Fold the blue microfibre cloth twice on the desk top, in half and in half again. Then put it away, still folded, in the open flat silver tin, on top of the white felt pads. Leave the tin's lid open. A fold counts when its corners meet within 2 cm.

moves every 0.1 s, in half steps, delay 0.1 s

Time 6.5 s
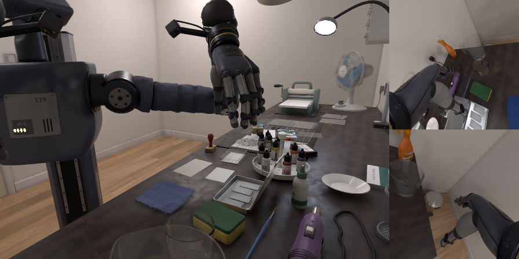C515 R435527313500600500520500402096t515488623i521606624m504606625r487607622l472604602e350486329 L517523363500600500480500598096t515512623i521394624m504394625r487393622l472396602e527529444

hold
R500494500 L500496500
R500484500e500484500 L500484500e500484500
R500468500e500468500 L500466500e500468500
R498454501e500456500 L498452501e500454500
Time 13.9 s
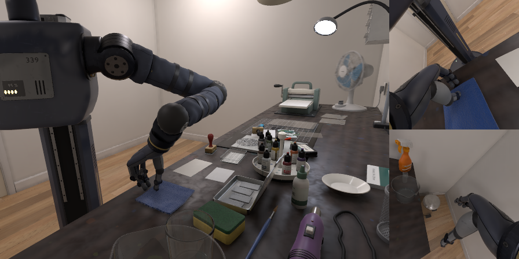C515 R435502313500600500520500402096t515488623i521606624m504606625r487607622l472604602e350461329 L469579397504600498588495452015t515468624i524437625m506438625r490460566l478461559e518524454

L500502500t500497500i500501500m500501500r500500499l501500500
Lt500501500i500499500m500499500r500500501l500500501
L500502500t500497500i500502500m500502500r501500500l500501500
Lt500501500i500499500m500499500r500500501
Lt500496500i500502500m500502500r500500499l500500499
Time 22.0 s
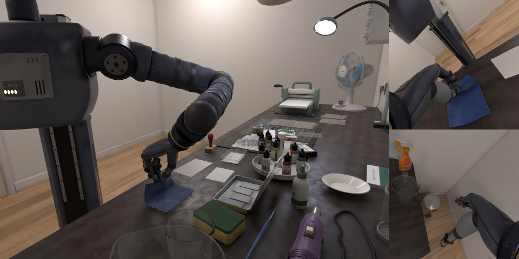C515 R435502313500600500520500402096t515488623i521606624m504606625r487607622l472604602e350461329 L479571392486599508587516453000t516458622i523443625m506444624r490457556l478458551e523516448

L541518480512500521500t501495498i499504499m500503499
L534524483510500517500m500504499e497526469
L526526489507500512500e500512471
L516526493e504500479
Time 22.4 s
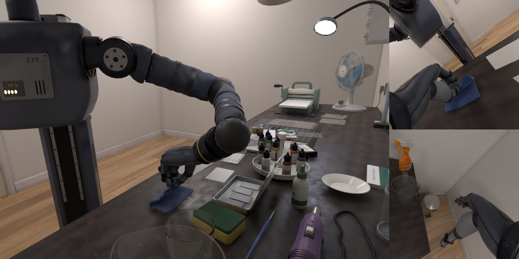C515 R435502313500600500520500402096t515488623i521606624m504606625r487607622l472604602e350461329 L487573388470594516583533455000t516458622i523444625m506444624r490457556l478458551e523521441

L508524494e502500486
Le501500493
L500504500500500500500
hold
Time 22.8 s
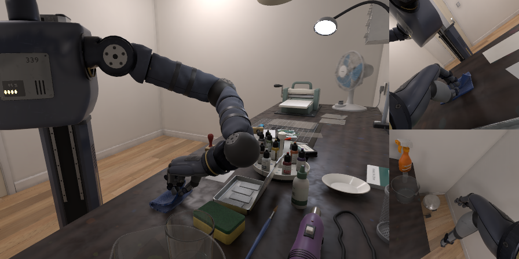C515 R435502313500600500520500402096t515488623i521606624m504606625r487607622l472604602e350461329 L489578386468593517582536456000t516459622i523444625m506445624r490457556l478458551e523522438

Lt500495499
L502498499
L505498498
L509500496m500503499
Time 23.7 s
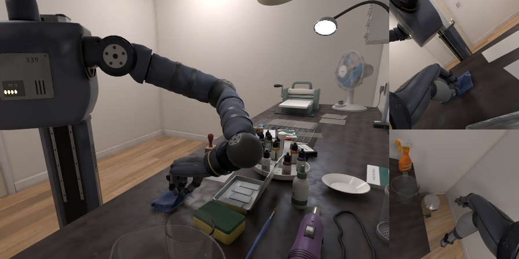C515 R435502313500600500520500402096t515488623i521606624m504606625r487607622l472604602e350461329 L491578386468593518582536456000t515459623i523444625m506444625r490457556l478458551e523522438

Lr500501508
hold
Lt500506500i500498500m500499500l500500502
hold
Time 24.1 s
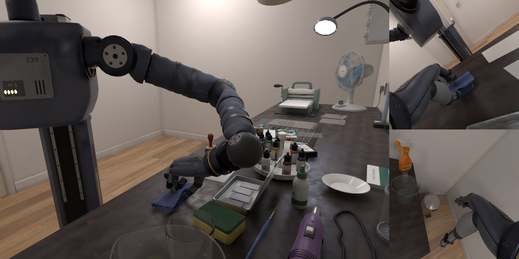C515 R435502313500600500520500402096t515488623i521606624m504606625r487607622l472604602e350461329 L491578386468593517582536456018t515468624i523436626m506435626r490460565l478460556e523522438

Lt499506500
Ll500500502
L504496498499500498500
L516482491497500493500t500504501l501500501
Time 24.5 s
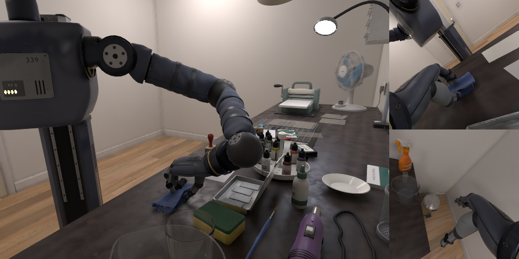C515 R435502313500600500520500402096t515488623i521606624m504606625r487607622l472604602e350461329 L491578386468593517582536456022t515471624i523435625m506435625r490459566l478460558e523522438

L522466486493500488500l501500501
L513450485488498479500t500499501
L499448487488490473500t500497500
L489466490493470479500e522378510
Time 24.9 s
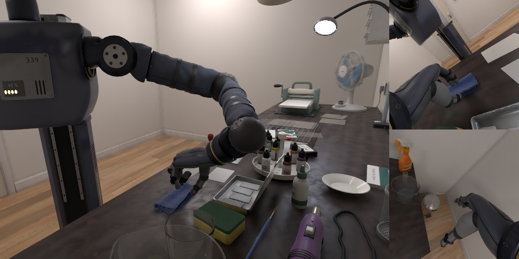C515 R436502313500600500520500402096t515488623i521606624m504606625r487607622l472604602e350461329 L494571383478597512585526455025t515475625i523434625m506435625r490459566l479460559e525515438

L485486491500452489500e516332493
L485496487502440490500e505336481
L486500482502432490500e491368484
L481500482502430490500e485402496
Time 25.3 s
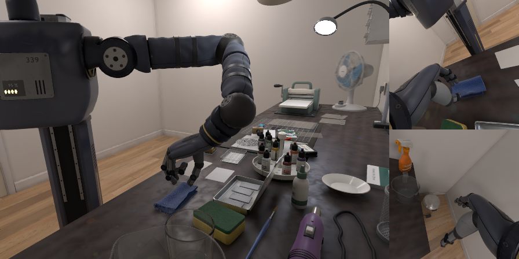C515 R435502313500600500520500402096t515488623i521606624m504606625r487607622l472604602e350461329 L492567381488599506598513483023t515472624i523434625m506435625r490459566l479460560e528485438

L479500483502428490500
L477500484501428488500e484448518
L477502484501430488500e486466524
L477500482502430490500e486464508
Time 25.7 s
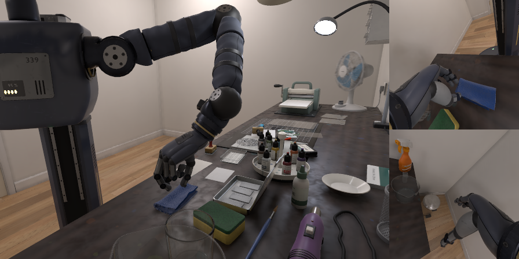C515 R435502313500600500520500402096t515488623i521606624m504606625r487607622l472604602e350461329 L488567377494600503594505534023t515472624i523434625m506435625r490459566l479460560e525469438

L478500479502430490500e485450480
L479502481503432488500e479430442
L479500481501436488500
L480498485499454494500
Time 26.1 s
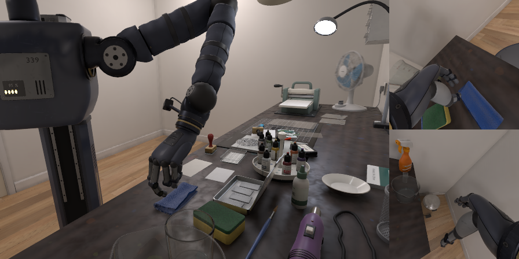C515 R436502314500600500520500402096t515488623i521606624m504606625r487607622l472604602e350461329 L484567373501600505565496576023t515472624i523434625m506435625r490459566l479460560e521458434

L488500492
hold
L503500503500500500500
hold
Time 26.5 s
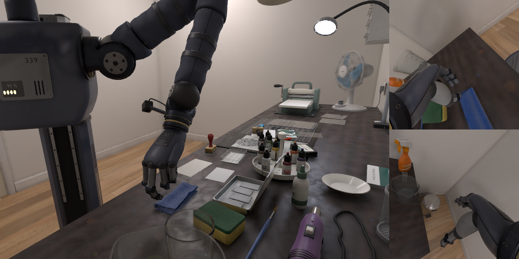C515 R435502313500600500520500402096t515488623i521606624m504606625r487607622l472604602e350461329 L481567371503600505548494587023t515472624i523434625m506435625r490459566l479460560e517449420

hold
L505516498
L517540499498502501500
L519552503
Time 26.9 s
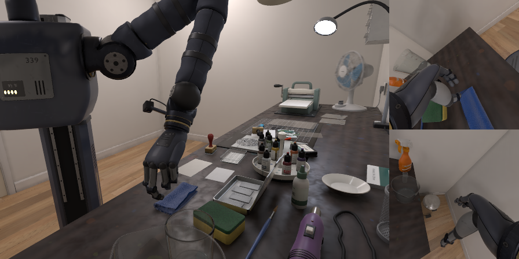C515 R435502313500600500520500402096t515488623i521606624m504606625r487607622l472604602e350461329 L481568371503600505548494588023t515472624i523434625m506435625r490459566l479460560e517450420

L512550501
L502538499
L497526499
L500516500
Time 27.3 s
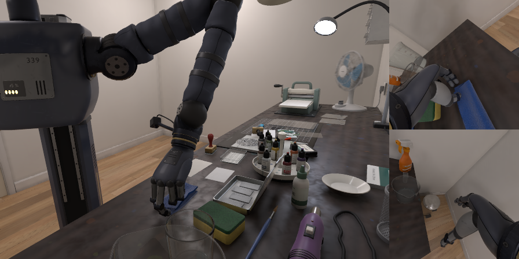C515 R436502314500600500520500402096t515488623i521606624m504606625r487607622l472604602e350461329 L484579371502600505549495587023t515472624i523434625m506435625r490459566l479460560e522460417

Lt501499500i500501500m500501500
Lt501496499m500502499
Lt502493499i500504499m500504499r500500498l500500498
Lt501498500i500501500m500501500r500501500l500501500
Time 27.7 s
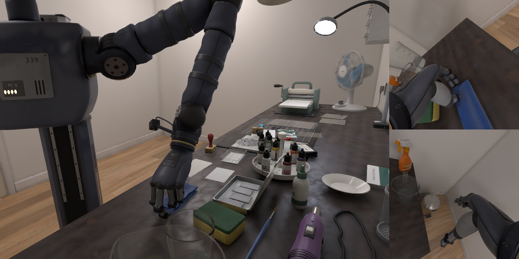C515 R435502314500600500520500402096t515488623i521606624m504606625r487607622l472604602e350461329 L484579371503600505549495587022t514473624i523435625m506435625r490459566l479460560e522460416

L500510500t501494499i500502499m500502499r500500499l500500499
L500510500t502490498i500504499m500503499r500500497l500500497
Lt502489498m500504499l501500497
Lm500503499r500500497l501499497
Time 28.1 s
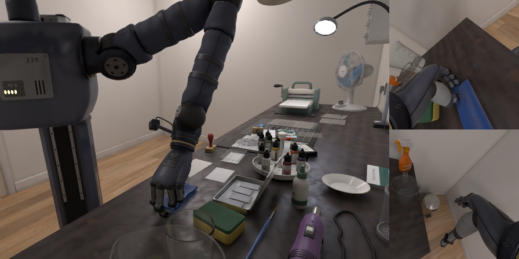C515 R435502314500600500520500402096t515488623i521606624m504606625r487607622l472604602e350461329 L484579371503600505549494587018t514471624i523438624m506438624r490460564l479461558e522460415

Lt502491498r500500497l501499498
Li499502500m500502500l500499498
Lt502493499r500500497l500500498
Lr500499497l500500498
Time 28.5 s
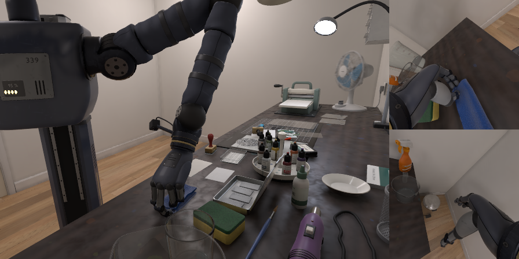C515 R435502314500600500520500402096t515488623i521606624m504606625r487607622l472604602e350461329 L484580371503600505549494587009t514466622i523441624m506442623r490460560l479460555e522460416

Lt501493499i500502500m500502500l500499498
Ll500499498
Lt502493498i500502499m500502499r499499498
Lt502493498i500503499m500502499l500499499
Lt502494499r499499499
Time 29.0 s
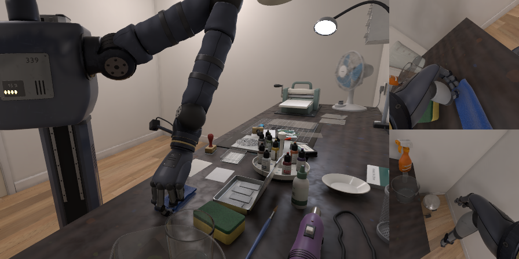C515 R435502314500600500520500402096t515488623i521606624m504606625r487607622l472604602e350461329 L484580371503600505549495587004t514463622i523444624m506444623r490458557l478459552e522460416

Lr500498499
L503498503496500502500i500501500
L509484509493500505500t501494499
L510474513490500507500i500502500m500502500
L510470517489500505500t501495499m500503500
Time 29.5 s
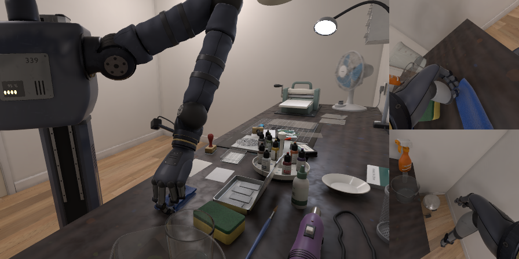C515 R435502313500600500520500402096t515488623i521606624m504606625r487607622l472604602e350461329 L485578372501600502549497587002t515461622i523444624m506444623r490457556l478458551e523461422

L510478517491500504500t501495498i499503499
L506486515493500505500t501494498i499504499m499504499
L506490513495500504500
L510488513495500502500
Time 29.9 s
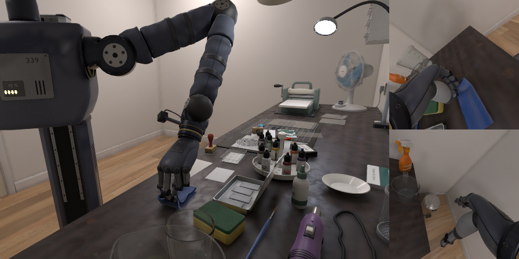C515 R435502314500600500520500402096t515488623i521606624m504606625r487607622l472604602e350461329 L487573375498600495549505587001t515460623i523444624m506445624r490457556l478458551e523466443

L508488514493500503500
L508490518491500504500t501493498
L511490526492500506500
L515490528490500507500
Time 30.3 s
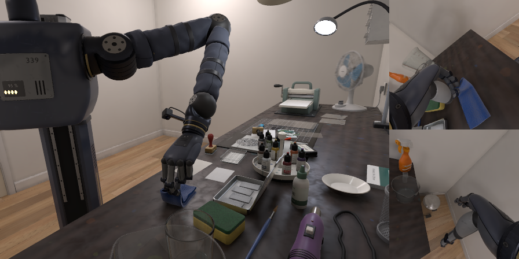C515 R435502313500600500520500402096t515488623i521606624m504606625r487607622l472604602e350461329 L488571378495599490549511587000t515461623i523445625m506446624r490457556l478458551e520472459

L518492531486500508500
L521496539483500510500i500504499e450546585
L524502544480500513500
L526512543476500515500
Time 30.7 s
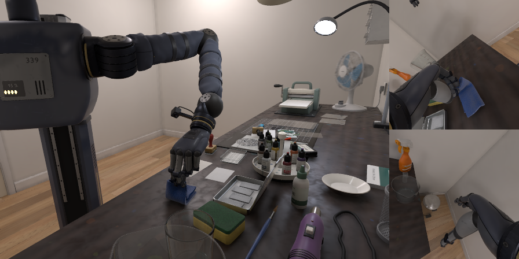C515 R435502313500600500520500402096t515488623i521606624m504606625r487607622l472604602e350461329 L492569385489597480548523585000t515460623i523444625m506445624r490457556l478458551e511481477

Re498500501 L522520540475502513500e440580562
L516524532483502510500e451570543
L513526525492500506500
L510526517t500495499
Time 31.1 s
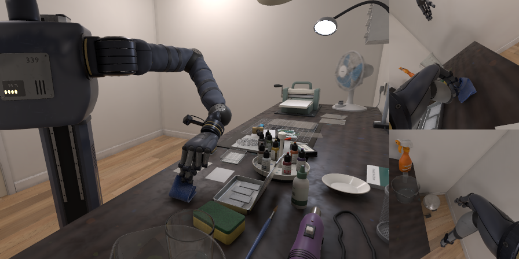C515 R435502314500600500520500402096t515488623i521606624m504606625r487607622l472604602e350461329 L496573393480591464545541579000t516460623i524445625m506445624r490457556l478458551e499497491

L507524512500500500500
L505516507
Lt500496499
Lt500497499i499503499m500503499
